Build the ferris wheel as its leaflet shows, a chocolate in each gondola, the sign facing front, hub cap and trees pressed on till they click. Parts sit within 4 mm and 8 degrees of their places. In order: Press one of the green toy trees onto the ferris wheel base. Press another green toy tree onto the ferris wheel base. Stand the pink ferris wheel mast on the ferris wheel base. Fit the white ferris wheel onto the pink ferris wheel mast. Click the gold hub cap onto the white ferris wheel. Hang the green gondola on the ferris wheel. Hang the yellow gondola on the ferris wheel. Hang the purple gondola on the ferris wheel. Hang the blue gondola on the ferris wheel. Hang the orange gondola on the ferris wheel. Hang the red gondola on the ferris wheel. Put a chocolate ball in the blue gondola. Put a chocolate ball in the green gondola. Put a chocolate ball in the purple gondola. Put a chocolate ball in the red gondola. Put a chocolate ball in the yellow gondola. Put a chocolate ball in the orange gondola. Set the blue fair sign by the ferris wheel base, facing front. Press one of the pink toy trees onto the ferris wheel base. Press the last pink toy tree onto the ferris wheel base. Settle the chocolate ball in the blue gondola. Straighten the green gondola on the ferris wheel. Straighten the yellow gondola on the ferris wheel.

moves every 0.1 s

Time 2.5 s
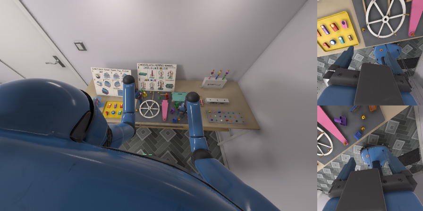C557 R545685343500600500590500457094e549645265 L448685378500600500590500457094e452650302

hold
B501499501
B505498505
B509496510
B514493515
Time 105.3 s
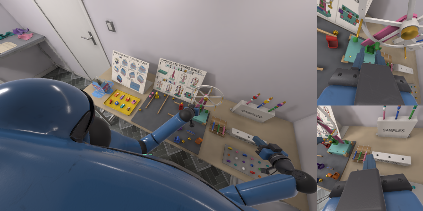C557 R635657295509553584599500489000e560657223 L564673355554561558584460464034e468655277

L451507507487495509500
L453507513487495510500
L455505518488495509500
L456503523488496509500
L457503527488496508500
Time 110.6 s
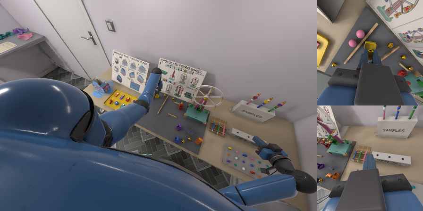C557 R635657295509553584599500489000e560656223 L492692406500600500600500506016e471631329

L500499500500521500500
L500500500500543500500
L500500500500550500500
L500500500500551500500
L500500500500551500500
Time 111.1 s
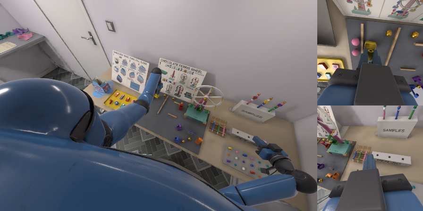C557 R635657295509553584599500489000e560657223 L492692406500600500579500439016e471630329

L500500500500550500500
L500499500500550500500
L500499500500551500500
L500499500500551500500
L500500499500551500500
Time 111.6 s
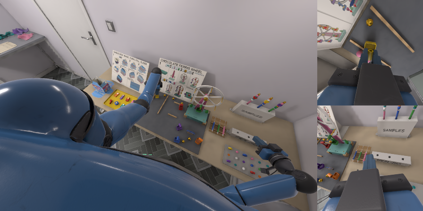C557 R635657295509553584599500489000e560657223 L492691406500600500493500400016e471630329

L500500499500551500500
L499500500500547500500
L499503500500529500500
L499507499
L500507499
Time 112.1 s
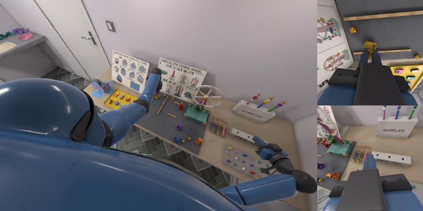C557 R635657295509553584599500489000e560657223 L492693406500600500434500425016e471630329

L500504499501500500500
L500502500
hold
L500499500
hold
L500500500500500500518
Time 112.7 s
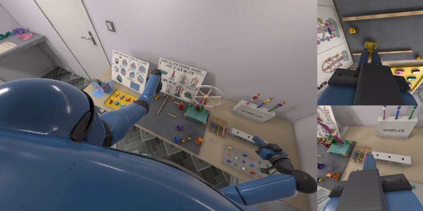C557 R635657295509553584599500489000e560657223 L492694406500600501434500425016e471631329

hold
hold
hold
L500497500
L501484500501500502500
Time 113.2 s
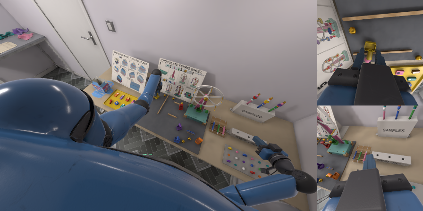C557 R635657295509553584599500489000e560657223 L492694406500600501434500425034e471631329

L501473501503500504500
L501475501507500508500
L501483499510500512500
L500489498512500513500
L500491499512500514500
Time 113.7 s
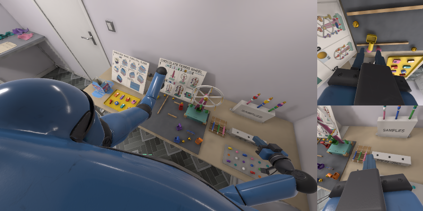C557 R635657295509553584599500489000e559657223 L493683406483597516434501425034e474635323

L500494500512499514500
L500497501512499513500
L500506500509500510500
L500514499506500507500
L500511500
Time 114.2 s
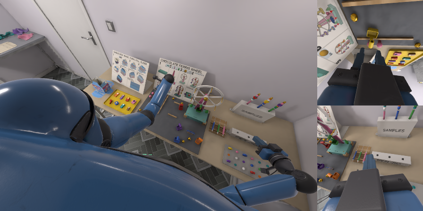C557 R635657295509553584599500489000e559657223 L493684406463587533434500425034e478639316

hold
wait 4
L500500499
hold
hold
hold
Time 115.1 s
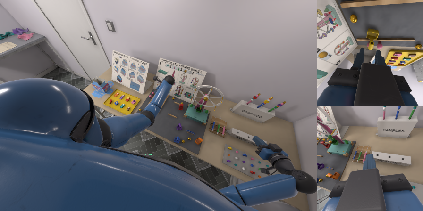C557 R635657295509553584599500489000e560657223 L493685406463587533434500425034e478639315

L499507499500501500500
L499515498
L499516499500501500500
L499513500
L499511500
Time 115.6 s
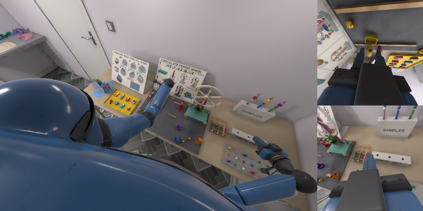C557 R635657295509553584599500489000e560656223 L492693406463587534433500426034e478640314

L500509499
L500504499
hold
L500500500
hold
L500500500500500500477
hold
L500499500
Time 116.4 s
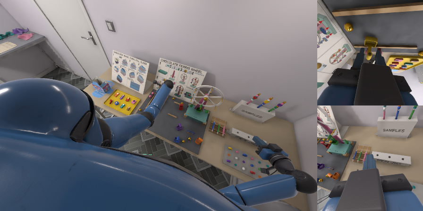C557 R635657295509553584599500489000e560657223 L492695405463587534433500426034e478640314

hold
hold
hold
hold
hold
L500499500500500500494
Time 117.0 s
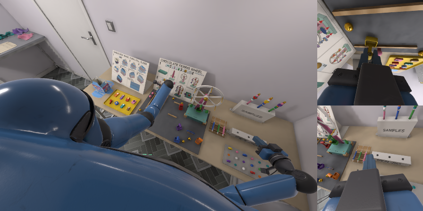C557 R635657295509553584599500489000e560657223 L492694405463587534433500426016e478640314

L500494500
L500488500
L500480500
L501476500
L501484500
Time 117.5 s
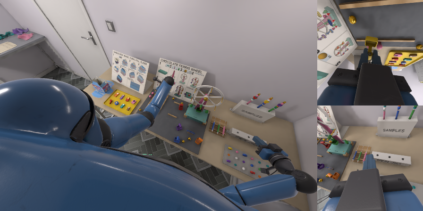C557 R635657295509553584599500489000e560656223 L493685406464587534433501426016e478640314

L500495500
hold
hold
L514496485500507500500
L529491469500514500500
L533490461501516501500
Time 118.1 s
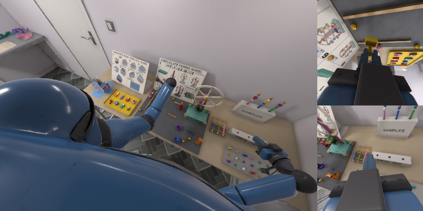C558 R635657295509553584599500489000e560656223 L499683399467587537425501433016e478643308

L534490460501516501500
L533491461500515500500
L533493462499515500500
L533493462499516500500
L534492462500516500500
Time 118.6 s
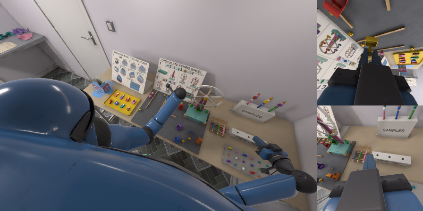C557 R635657295509553584599500489000e560656223 L518678377480586546409501459016e478650293

L537492461500516500500
L539491462500516500500
L542490465500517500500
L544489468500517500500
L546490472500517500500
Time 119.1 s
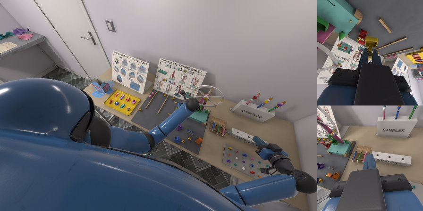C557 R635657295509553584599500489000e560657223 L540673357495586551401500490016e481651286

L547491475500517500500
L548493475500517499500
L549493474500517499500
L548492476500517500500
L547491477500518500500
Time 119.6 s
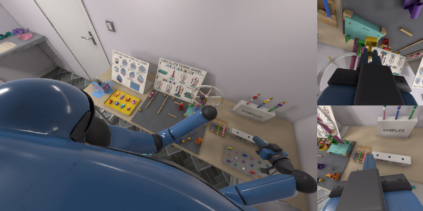C557 R635657295509553584599500489000e560657223 L567669343511586550403500522016e492647284

L546491477500518499500
L543491480500516499500
L535493494500511500500
L525496507500506500500
L513498509499503499500
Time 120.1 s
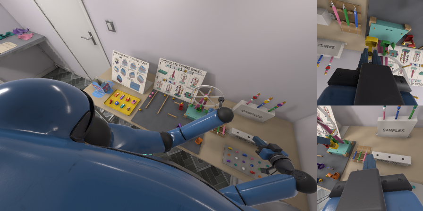C557 R635657295509553584599500489000e559657223 L589665338523586546411500546016e503640285

hold
hold
hold
hold
hold
